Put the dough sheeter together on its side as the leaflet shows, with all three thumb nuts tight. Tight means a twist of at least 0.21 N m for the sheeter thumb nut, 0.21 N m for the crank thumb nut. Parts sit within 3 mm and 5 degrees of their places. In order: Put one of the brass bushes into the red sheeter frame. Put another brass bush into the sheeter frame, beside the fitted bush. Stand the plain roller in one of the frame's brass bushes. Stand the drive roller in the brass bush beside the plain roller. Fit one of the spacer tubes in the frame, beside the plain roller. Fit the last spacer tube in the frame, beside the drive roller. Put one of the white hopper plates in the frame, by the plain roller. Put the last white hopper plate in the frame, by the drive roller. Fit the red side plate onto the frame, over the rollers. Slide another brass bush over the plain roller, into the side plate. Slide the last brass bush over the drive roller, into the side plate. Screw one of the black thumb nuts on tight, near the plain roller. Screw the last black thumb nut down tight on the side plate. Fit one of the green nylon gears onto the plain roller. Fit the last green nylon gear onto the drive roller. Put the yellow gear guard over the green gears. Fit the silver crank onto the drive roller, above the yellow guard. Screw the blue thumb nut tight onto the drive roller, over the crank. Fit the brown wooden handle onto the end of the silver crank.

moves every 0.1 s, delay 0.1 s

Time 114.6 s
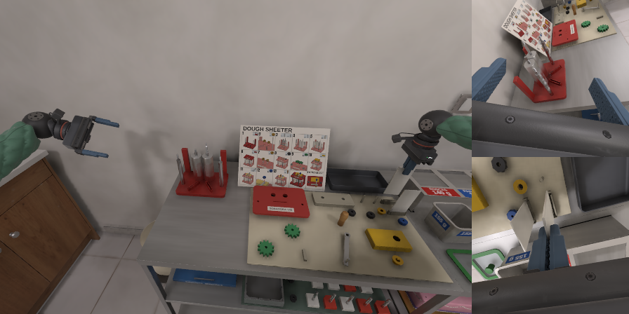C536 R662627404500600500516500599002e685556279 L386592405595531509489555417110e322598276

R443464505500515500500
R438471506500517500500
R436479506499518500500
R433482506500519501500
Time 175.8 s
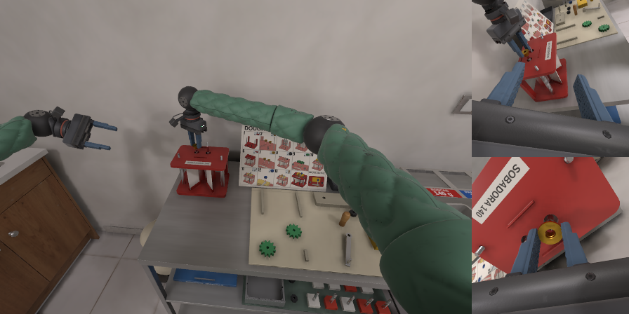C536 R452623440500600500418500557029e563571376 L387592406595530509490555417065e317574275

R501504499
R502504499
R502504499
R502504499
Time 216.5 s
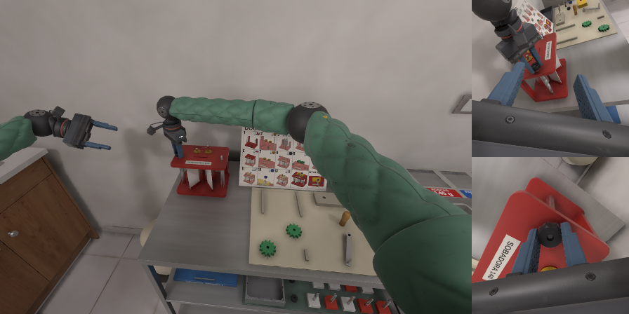C536 R434628430501600500441501580028e550561376 L387592406595530509490555417065e318574275

R502498499501556500500e488504499
R502498499501555500500
R502498499501554500500e488505499
R502498499501555500500
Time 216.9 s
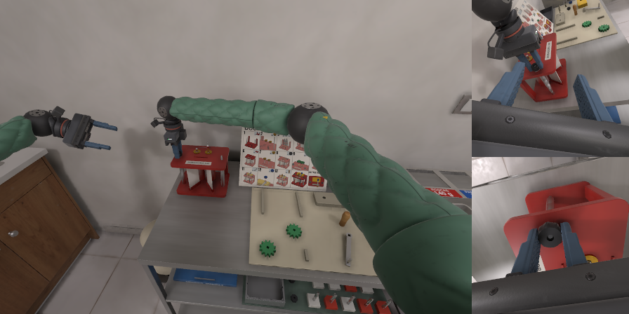C536 R434628430501600500517500599028e550562376 L387592406595530509490555417065e318574274

R502498499501555500500e488505499
R502498499501555500500
R502498499501556499500e486505499
R502498499501555499500
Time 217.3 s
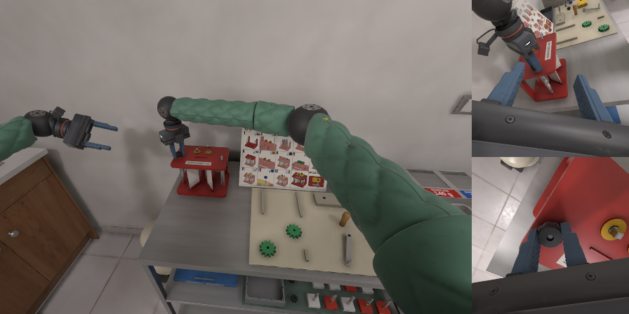C536 R434629430500600500582500557028e550563376 L387592406595530509490555417065e318574274

R501498499501554499500e488504498
R502498499501555499500
R502498499501555499500e488504498
R502498500501556500500
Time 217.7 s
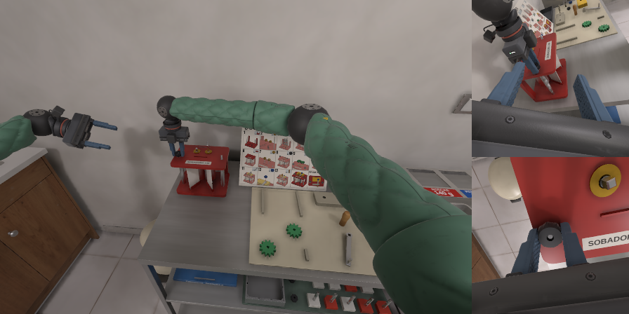C536 R434628430500600500598500483028e550563376 L387592406595530509490555417065e318573274

R502497500501555500500e487504499
R502497500501555500500
R502498500501555500500e487505499
R502497500501555500500
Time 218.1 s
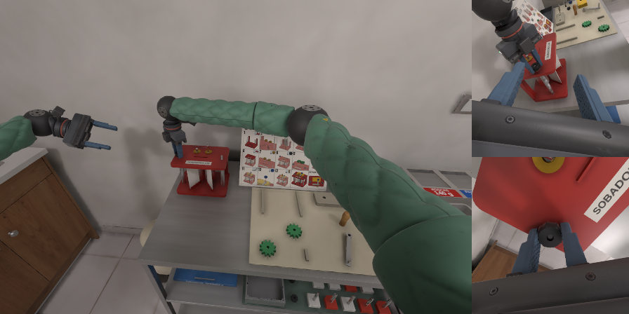C536 R434628431500600500556500417028e550563376 L387592406595530509490555417065e318574275

R502497500501548500515
R502497500501511500513e488502499
R502497499501471499500
R501498498500450499500
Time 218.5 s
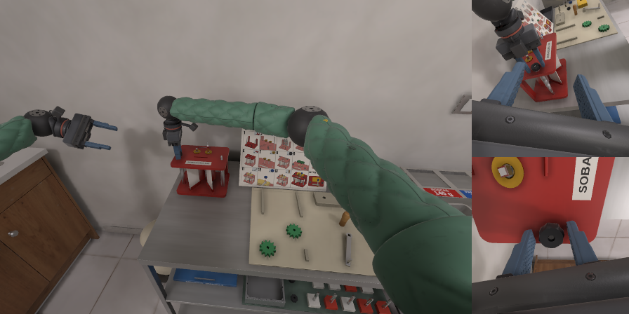C536 R434628431500600500522500402042e550564376 L387592406595530509490555417065e318574274

R500499498500445500500e487505499
R501499499500445500500
R502498499500444500500e487501500
R502499499499444499500
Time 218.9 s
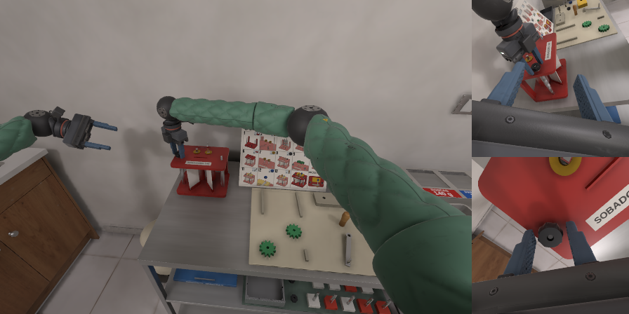C536 R434629431501600501584500445041e550564376 L387592406595530509490555417065e318574275

R501498499499444500500e487502499
R501499499499444500500
R501498499500445500500
R501498499500444500500e487503499
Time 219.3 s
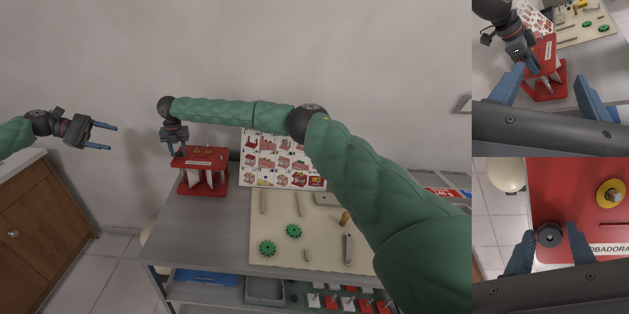C536 R434628431501600500598499522041e550562376 L387592406595530509490555417065e318574275

R501498498500445500500
R502498499500445500500e489502499
R502499498500444499500
R502498499500445499500e487503499
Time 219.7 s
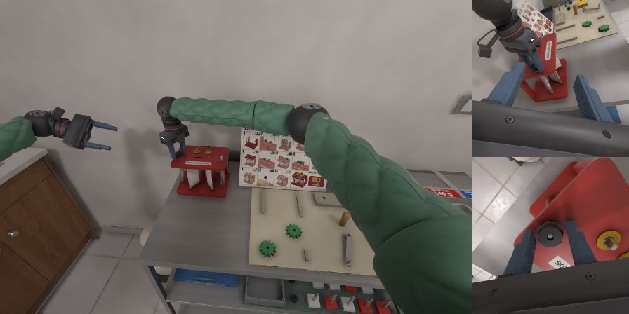C536 R434629430501600501553499585041e550562376 L387592406595530509490555417065e317574275

R502498499500445500500
R502498500500445500500e489504499
R501498499500445500500
R501498499500446499500e486503499
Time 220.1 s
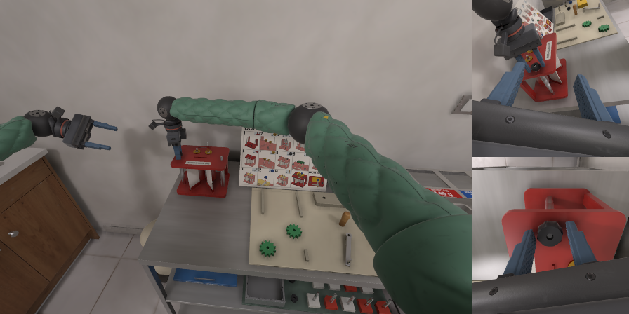C536 R434629431501600501477499597041e550562376 L387592406595530509490555417065e317574275

R501499499500445499500
R501498499499445500500e487502499
R501498499499444500500
R502498499500445500500
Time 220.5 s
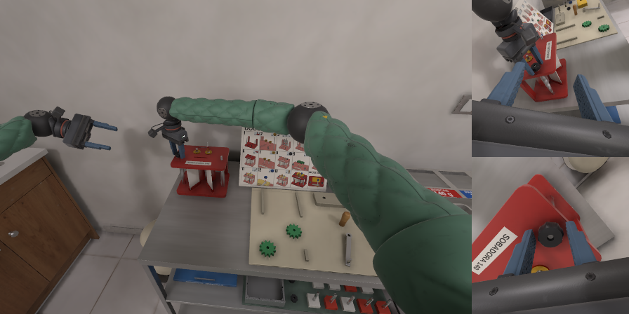C536 R434629431501600500414500552041e550561376 L387592406595530509490555417065e318574275

R502499498500445500500e489505499
R502498499500444500500
R501497499500444500500e488503499
R501499499500446500500
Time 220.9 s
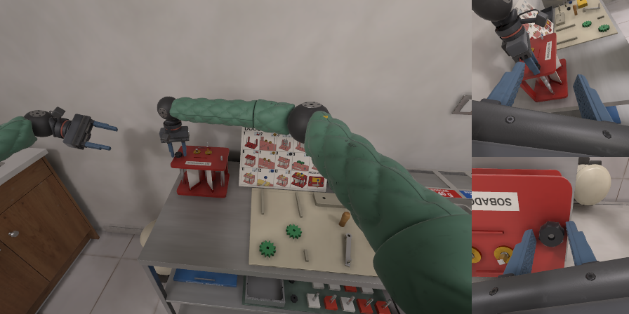C536 R435629431501600501403501475041e550561376 L387593406595530509490555417065e317574274

R501498499500449500500e486502500
R501499499500466500500
hold
hold
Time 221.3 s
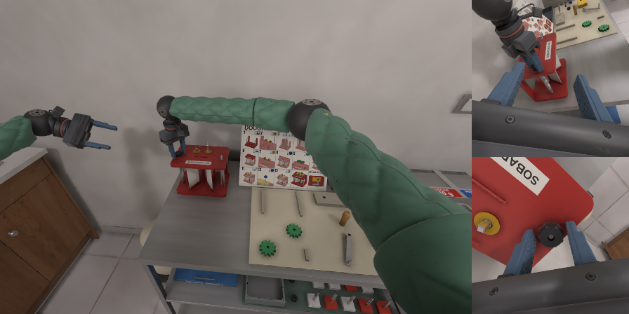C536 R434628431500600501434501425041e550559376 L387592406595530509490555417065e318574275

R502498499500500500475
hold
hold
hold
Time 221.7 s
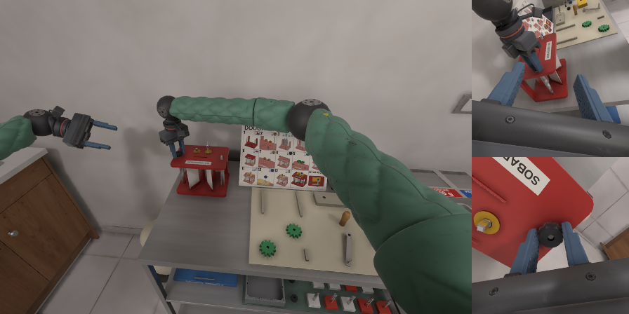C536 R434628431500600501434501425029e550559376 L387592406595530509490555417065e317574275

hold
hold
R502499500500522500500
R502499500500544500500
R502499500501555500500e487505499
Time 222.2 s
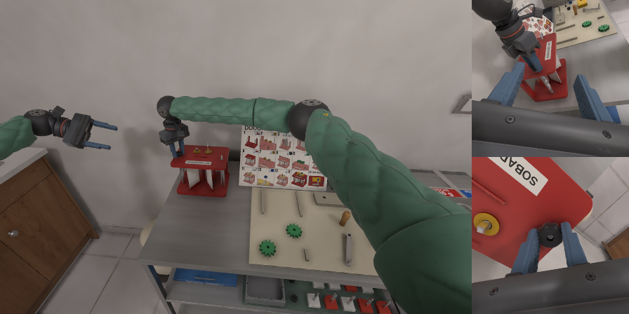C536 R434628431500600501426501433029e550560377 L387592406595530509490555417065e318574275

R502499500501556500500
R502499500501556500500
R502498500501556500500e487506499
R502498500501556500500
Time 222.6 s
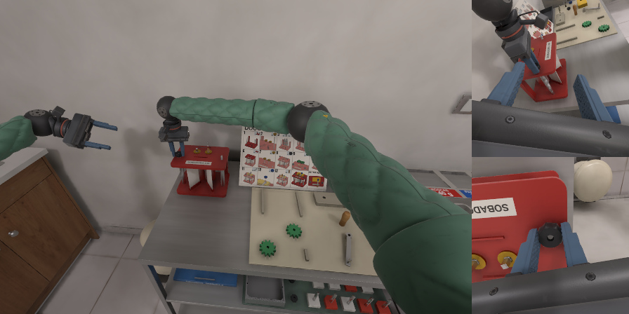C536 R434628431501600501400501504029e550561377 L387592406595530509490555417065e318574275

R502498500501556500500e487504499
R502498499500556501500
R502498499501555501500e487504500
R502498499501556500500
